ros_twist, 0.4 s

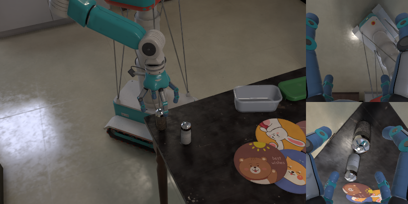R 358 -608 859, 12 -12 -99, 70 71 0, 95, tips 0 -54 123, 54 0 123, 0 54 123, -54 0 123. L 416 -45 1042, 0 0 -100, 0 -100 0, 126, tips 0 73 123, 73 0 123, 0 -73 123, -73 0 123. Camera 723 -1307 1611, -35 64 -68, 90 44 -6

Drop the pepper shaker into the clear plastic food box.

right_twist: {linear: {x: -0.003, y: 0.003, z: -0.101}, angular: {x: 0.00, y: 0.00, z: 0.00}}
right_gripper: {position: 0.096}
right_thumb: {thumb_x: 0.000, thumb_y: 0.000, thumb_z: 0.000}
right_index: {index_x: 0.000, index_y: 0.000, index_z: 0.000}
right_middle: {middle_x: 0.000, middle_y: 0.000, middle_z: 0.000}
right_ring: {ring_x: 0.000, ring_y: 0.000, ring_z: 0.000}
left_twist: {linear: {x: 0.000, y: 0.000, z: 0.000}, angular: {x: 0.00, y: 0.00, z: 0.00}}
left_gripper: {position: 0.126}
left_thumb: {thumb_x: 0.000, thumb_y: 0.000, thumb_z: 0.000}
left_index: {index_x: 0.000, index_y: 0.000, index_z: 0.000}
left_middle: {middle_x: 0.000, middle_y: 0.000, middle_z: 0.000}
left_ring: {ring_x: 0.000, ring_y: 0.000, ring_z: 0.000}
